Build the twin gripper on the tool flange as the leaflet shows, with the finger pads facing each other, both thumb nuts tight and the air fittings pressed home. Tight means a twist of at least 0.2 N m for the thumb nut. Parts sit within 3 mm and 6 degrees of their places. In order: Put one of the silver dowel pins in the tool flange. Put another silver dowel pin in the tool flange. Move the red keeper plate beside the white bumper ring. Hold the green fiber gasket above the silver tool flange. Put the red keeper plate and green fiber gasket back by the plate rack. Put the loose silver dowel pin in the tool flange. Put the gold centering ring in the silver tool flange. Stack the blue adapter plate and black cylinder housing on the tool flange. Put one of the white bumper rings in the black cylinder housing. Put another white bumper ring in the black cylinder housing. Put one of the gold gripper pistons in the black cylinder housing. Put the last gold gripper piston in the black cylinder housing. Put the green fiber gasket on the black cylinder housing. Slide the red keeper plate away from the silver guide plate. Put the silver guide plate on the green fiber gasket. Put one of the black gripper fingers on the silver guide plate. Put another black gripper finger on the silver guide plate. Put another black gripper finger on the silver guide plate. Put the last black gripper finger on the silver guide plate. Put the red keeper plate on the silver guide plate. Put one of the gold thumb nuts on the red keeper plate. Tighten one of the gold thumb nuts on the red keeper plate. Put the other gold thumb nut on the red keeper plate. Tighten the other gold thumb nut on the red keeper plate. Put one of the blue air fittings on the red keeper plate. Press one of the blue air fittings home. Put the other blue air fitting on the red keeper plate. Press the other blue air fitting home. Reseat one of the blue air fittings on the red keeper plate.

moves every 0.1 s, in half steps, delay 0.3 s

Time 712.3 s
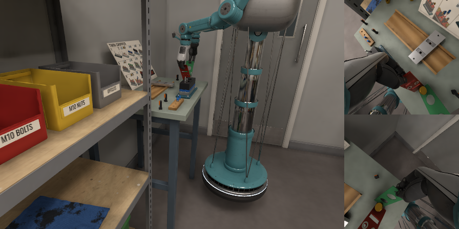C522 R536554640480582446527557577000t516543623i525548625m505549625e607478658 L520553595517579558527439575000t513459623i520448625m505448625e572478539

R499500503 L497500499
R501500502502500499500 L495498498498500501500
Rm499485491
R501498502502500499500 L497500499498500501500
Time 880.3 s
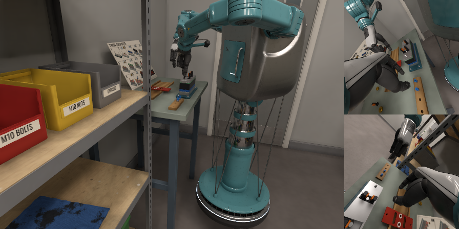C522 R509544553500600499456500410014t515526624i515568625m506543574e527482646 L519547511499600502512502401015t515474625i515432626m506457574e555482426

R440502476500508500500 L499502474499488498500
R441504475501508502500e473490462 L499500474498488501500
R441504475501508502500 L500500473498488501500
R442504477500508500500 L500502473500488500500
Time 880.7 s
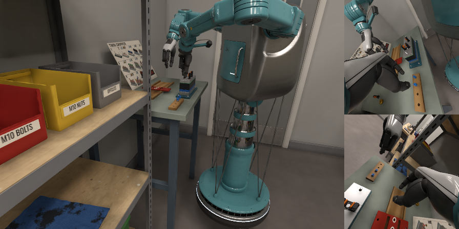C522 R498545548501600500452500412014t515526624i515568625m506543574e522481640 L519547506500600502520502402015t515474625i515432626m506457574e558481423

R442506477500508500500 L500502473499488498500
R440508478501508502500 L499500474499488498500
R440508478501508502500 L500500471500488500500
R442510477500508500500 L500500471500488500500
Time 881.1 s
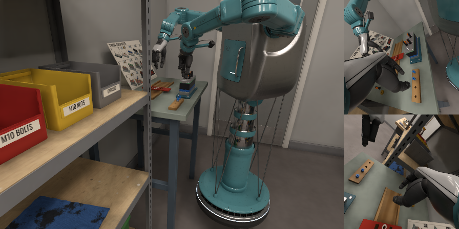C522 R485546543501600500447501415014t515526624i515568625m506543574e516480632 L519548500499600501529501404015t515474625i515432626m506457574e563480419

R442510477498508501500e480502459 L500500473498488501500
R440512478499508503500 L499500474497488499500e517490490
R440512478501508502500e483510455 L499500474499490498500
R442512477501508502500 L499500474500488500500
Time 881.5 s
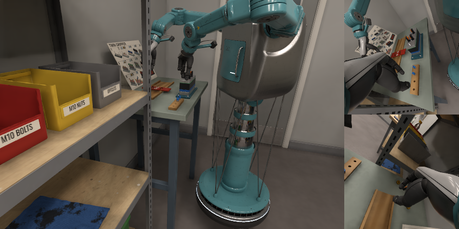C522 R472547538501600501442501419014t515526624i515568625m506543574e511481623 L519548494500600501537501407015t515474625i515432626m506457574e567480416

R445522478500508500500 L500504473499488498500e519496489
R442518477500508500500 L495498471498488501500
R445522478501508502500 L500500473498488501500
R446530479501508502500 L502504472499488498500
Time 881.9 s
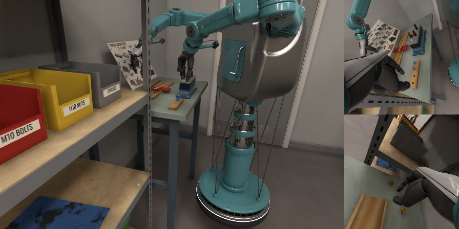C522 R460550533501600501437501422014t515526624i515568625m506543574e507483613 L519548488500600500545500411015t515474625i515432626m506457574e571479413

R445528478500508500500 L499502474499488498500
R448532480500508500500e492538446 L499502474500490500500
R451538481499508503500 L500500473498490501500e520498490
R456546483501508502500 L500500471498488501500
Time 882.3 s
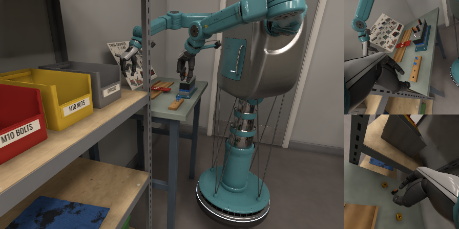C522 R447555528501600501433502426014t515526624i515568625m506543574e505488601 L518548482501600499553499415015t515474625i515432626m506457574e575478411

R464544486501508502500 L497496475500488500500
R481544493501506502500 L501500479499490498500
R492536497501504502500 L499502485499494498500
R496522500 L498502492
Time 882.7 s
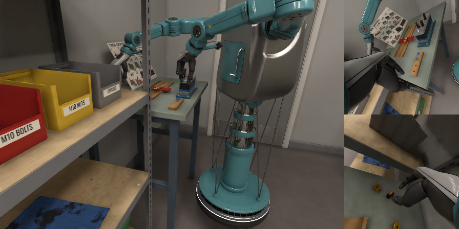C522 R436565523502600501428502431014t515526624i515568625m506543574e505500585 L518548475500600498561499421015t515474625i515432626m506457574e581478408

L499500498500498500500
L500500500
hold
R500500500
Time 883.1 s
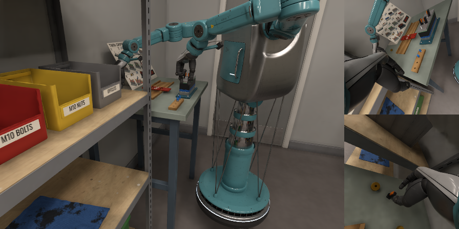C522 R434571523501600502426502433014t515526624i515568625m506543574e506504581 L518548473501600498564498423015t515474625i515432626m506457574e582479407

L500500500
R500502500
R497508499499498503500
R496516497
R499524498
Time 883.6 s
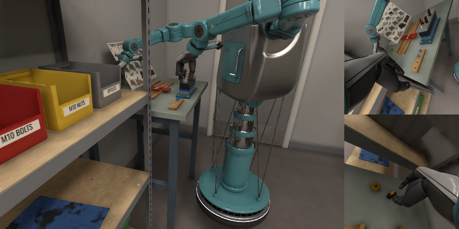C522 R434571523501600502426502433014t515526624i515568625m506543574e506504581 L518548473501600498565498424015t515474625i515432626m506457574e582479407

R500526500e510516480
R500522500
R500516500
hold
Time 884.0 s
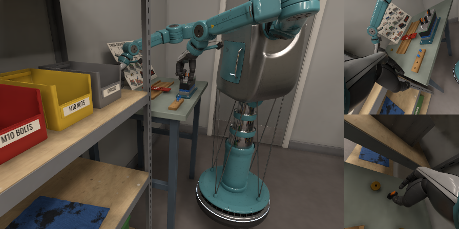C522 R434574522500600501427501432014t515526624i515568625m506543574e506506580 L518548473501600498565498424015t515474625i515432626m506457574e582479407

R500502500
hold
hold
hold
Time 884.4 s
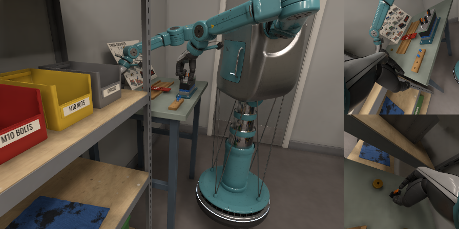C522 R433577522500600501427501432014t515526624i515568625m506543574e508508576 L518548473501600498565498424015t515474625i515432626m506457574e582478407

hold
hold
R498498501
hold
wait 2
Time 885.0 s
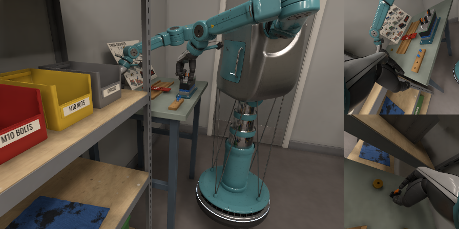C522 R433577523500600501427501432014t515526624i515568625m506543574e508508577 L518548473501600498565498424015t515474625i515432626m506457574e582478407

R502502499
R503500496
hold
R500500500
Rt500503500i500497500
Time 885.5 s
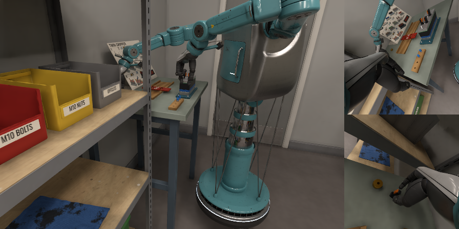C522 R434577522500600501427501432014t515526624i515568625m506543574e508508577 L518548473501600498565498424015t515474625i515432626m506457574e582478407

Rt500505500i501495500
hold
Rt499504500i500495500
Rt500504500i500495500
Rt500504500i500495500
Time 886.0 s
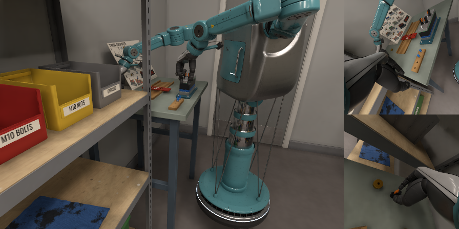C522 R434577522500600501427501432010t516529624i515565625m506543574e508508577 L518548473501600498565498424015t515474625i515432626m506457574e582478407

Rt500504500i500495500
Rt500504500i501495500
Rt500501500i500498500
Rt500505498i501495498m500500499
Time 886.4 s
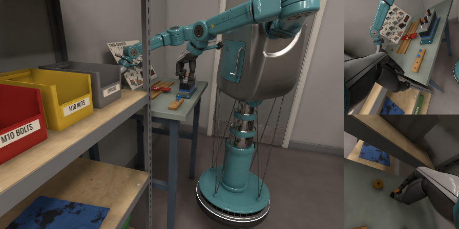C522 R434577522500600501427501432003t515534624i516559626m506544574e508508577 L518548473501600498565498424015t515474625i515432626m506457574e582478407

Rt501509497i501492497m500500497
hold
Rt501510497i502491497m500500497
R500498500m500500497
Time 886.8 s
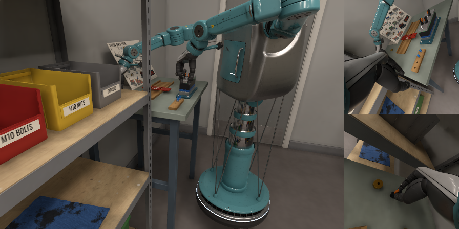C522 R434577522500600501427501432001t515534624i516558626m506544574e508508577 L518548473501600498565498424015t515474625i515432626m506457574e582478407

R500496500m500500497
R500490500i501491497m500500497
R503478501
R507466501m500500497
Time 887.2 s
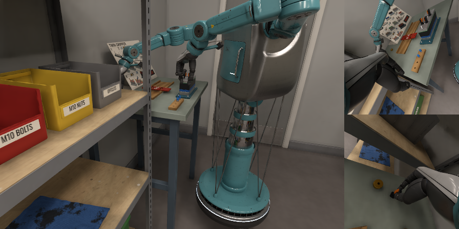C522 R434577522500600501427501432000t515535624i517557625m506544570e508508577 L518548473501600498565498424015t515474625i515432626m506457574e582478407

R519452502
R530440503500498500500
R540440505499492498500m500500497e490440558
R547444506499486498500
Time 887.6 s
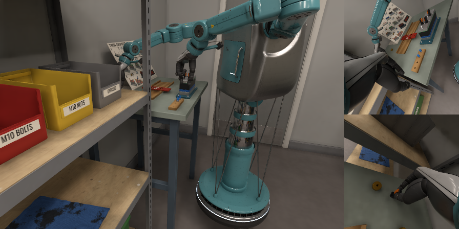C522 R435572522500600501427501432001t515535624i516557625m506544567e506505581 L518548473501600498565498424015t515474625i515432626m506457574e582478407

R551450504499482498500
R556454502501478497500
R561460502501476497500
R563464503499474498500
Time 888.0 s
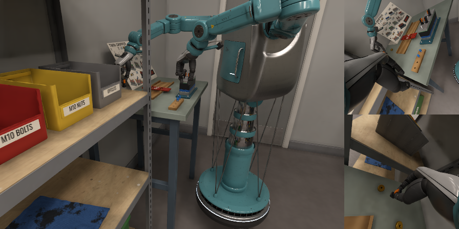C522 R444559523499600501432500427001t515535624i516557625m506544564e504492594 L518548473501600498565498424015t515474625i515432626m506457574e582478407

R566468504500474500500e508476540
R568472503502476499500
R570476502501476497500
R572480501499476498500
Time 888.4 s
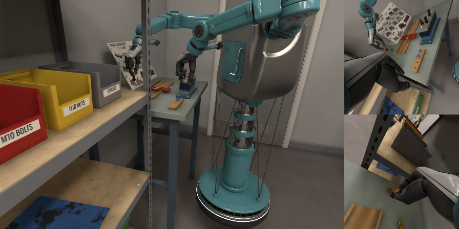C522 R457551524500600501446500416000t515535624i516557625m506544563e505486604 L518548473501600498565498424015t515474625i515432626m506457574e582478407

R571482499499476498500e509486527
R571484499501474497500
R571486499501474497500
R572488501499476498500
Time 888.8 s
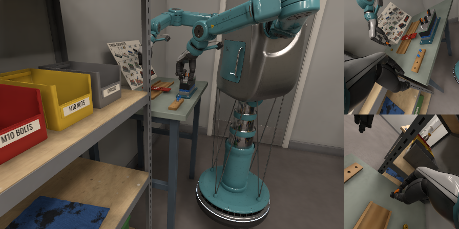C522 R474545524499600501464501407000t515535624i516557625m506544563e507482613 L518548473501600498565498424015t515474625i515432626m506457574e582478407

R572490501499476498500
R571492499500476500500e505490511
R572494498502476499500
R572494498501476497500
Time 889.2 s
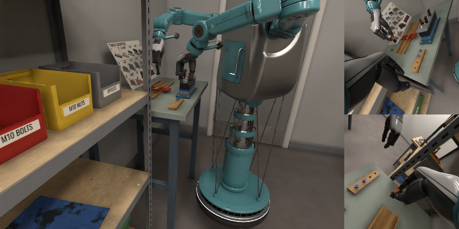C522 R488543525500600501479501402000t515535624i516557625m506544563e509481616 L518548473501600498565498424015t515474625i515432626m506457574e582478407

R573496500499476498500
R571500499499478498500t502509497m500501499
R557500499500482500500e501494497
R542500500502486499500 Le500500500
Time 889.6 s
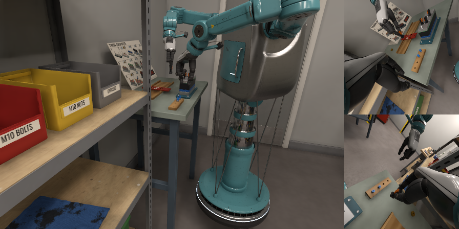C522 R504541524500600501497501400000t515535624i516557625m506544563e509479618 L518548473501600498565498424015t515474625i515432626m506457574e582478407

R522500500
R506502499499498498500
hold
hold
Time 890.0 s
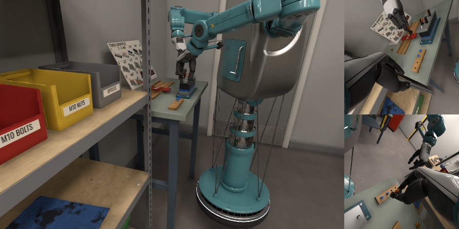C522 R516542525500600501510502400001t516535624i516557625m506545562e510479618 L518548473501600498565498424015t515474625i515432626m506457574e582478408

B500500499
B500498491
B500495476
B500492461
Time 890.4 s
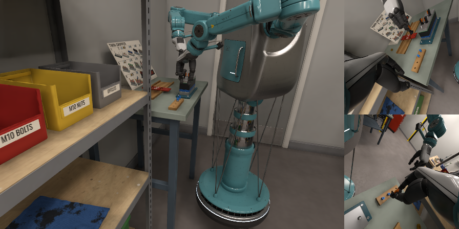C522 R516541524500600501510501401001t516535624i516557625m506545562e510479618 L518548473501600498565498424015t515474625i515432626m506457574e582478407

B499489448
B499487439
B499487434
B499487434
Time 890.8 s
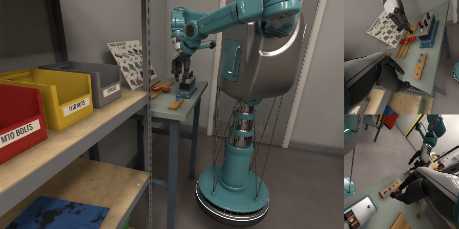C522 R514541535500600501501501400001t516535624i516557625m506545562e515479627 L512548483501600498558498418015t515474625i515432626m506457574e572478412

B500487439
B500489448
R500500500 B500492460
B500495475
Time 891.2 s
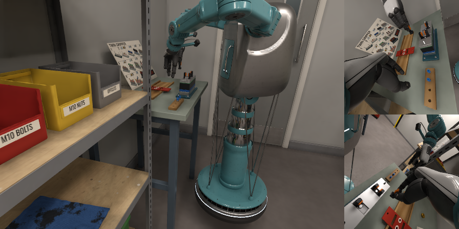C522 R515541564500600501478501402001t516535624i516557625m506545562e539479655 L501548514501600498538498407015t515474625i515432626m506457574e542478432

hold
hold
hold
hold
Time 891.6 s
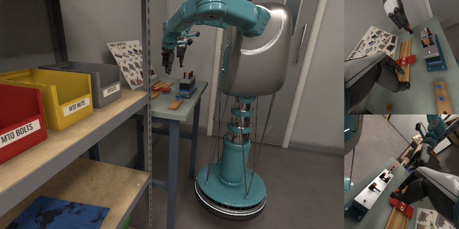C522 R517542574500600500470500405001t516535624i516557625m506545562e548479663 L499548526501600498530498405015t515474625i515432626m506457574e532478440

hold
R506500499
R513500496500498500500
R522502494499496503500
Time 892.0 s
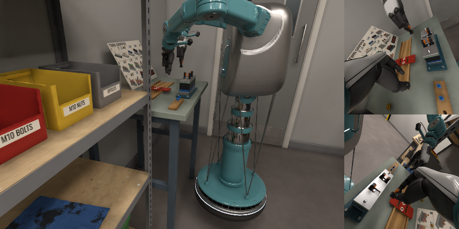C522 R517542574500600501471501404001t516535624i516557625m506545562e548479662 L499548525501600498530498405015t515474625i515432626m506457574e533478440

R528506493
R530514492499496503500
R525518492499496503500
R520522495498496501500
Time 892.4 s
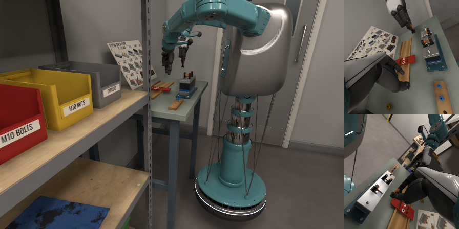C522 R520542573499600500472500404001t516535624i516557625m506545562e548479663 L499548525501600498530498405015t515474625i515432626m506457574e532478440

R514526498498496501500
R510528497
R505530497
R504524498
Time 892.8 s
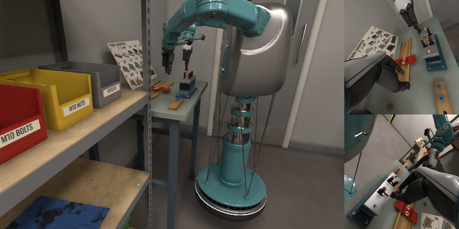C522 R525547571498600499475499403001t516535624i516557625m506545562e548482663 L499548525501600498530498405015t515474625i515432626m506457574e532478440

R502518499
R500508500
hold
R500500500
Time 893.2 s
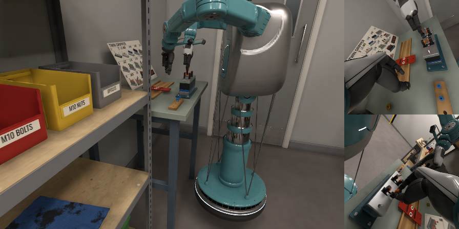C522 R526552571498600499475499403001t516535624i516557625m506545562e547486663 L499548525501600498530498405015t515474625i515432626m506457574e532478440

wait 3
R500502500
R500504500
R500504500
R500504500
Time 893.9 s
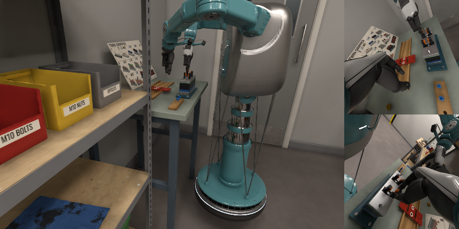C522 R526553571498600499475498403001t516535624i516557625m506545562e547486663 L499548525501600498530498405015t515474625i515432626m506457574e532478440

R500506500
hold
R500502500
R500502500
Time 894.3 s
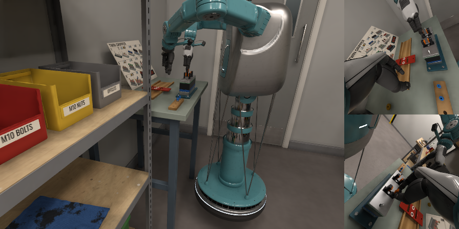C522 R526554571498600499475498403001t516535624i516557625m506545562e547487663 L499548525501600498530498405015t515474625i515432626m506457574e532478440

R500504500
R500504500
R500504500
Re499494498
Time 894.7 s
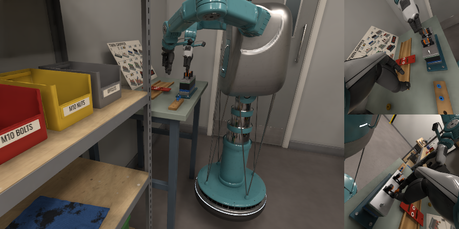C522 R526554571498600499475498403001t516535624i516557625m506545562e547487663 L499548525501600498530498405015t515474625i515432626m506457574e532478440

hold
hold
hold
R500500500
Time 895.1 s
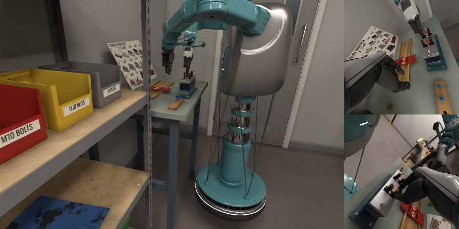C522 R526555571498600499476498403001t516535624i516557625m506545562e547487663 L499548525501600498530498405015t515474625i515432626m506457574e532478440

R500502500
R500504500
R500504500t501506499i501493498
Rt500502499i500498499
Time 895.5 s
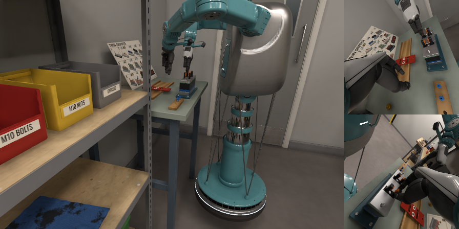C522 R526555571498600499475498403001t516535624i516557625m506545562e547487663 L499548525501600498530498405015t515474625i515432626m506457574e532478440

Rt500499500i500501500
Rt500499500
Rt500498500i500502500
Rt500498500i500502500
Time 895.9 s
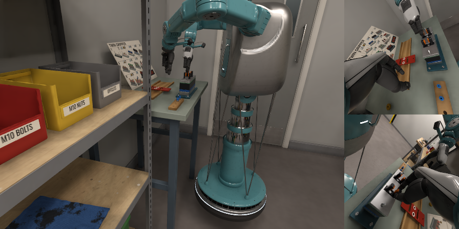C522 R526556571498600499475498403002t516535624i516558625m506545562e547487662 L499548525501600498530498405015t515474625i515432626m506457574e532478440

Rt500494500i499507500m500500502
Rt500493500i499508500
Rm500499507
Rt499497500m500497506
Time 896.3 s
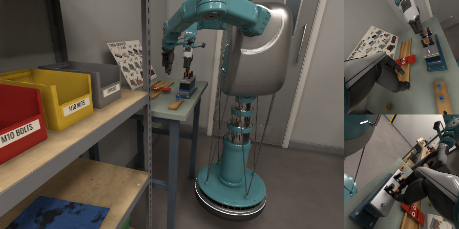C522 R526556571498600499475498403005t516532624i516560626m506545562e547487662 L499548525501600498530498405015t515474625i515432626m506457574e532478440

Rm500499507
Rm500501504
Rm500501504
R500496500
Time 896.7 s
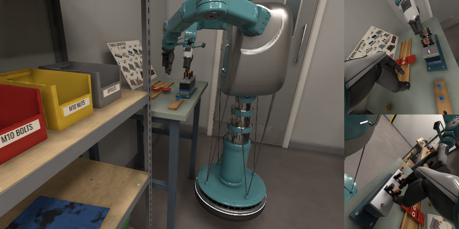C522 R526556571498600499475498403014t516526624i515568626m506543569e547487662 L499548525501600498530498405015t515474625i515432626m506457574e532478440

R500488500
R500478500m500500501
R498470501
R496468502
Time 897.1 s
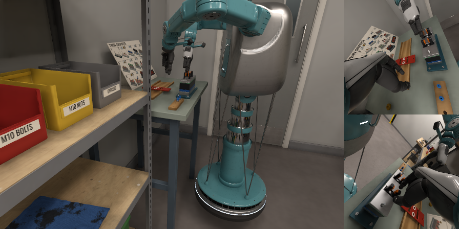C522 R526555571498600499475498403015t515526624i515568626m507544573e547487663 L499548525501600498530498405015t515474625i515432626m506457574e532478440

R490470503
R481478502
R474488501
R482494500
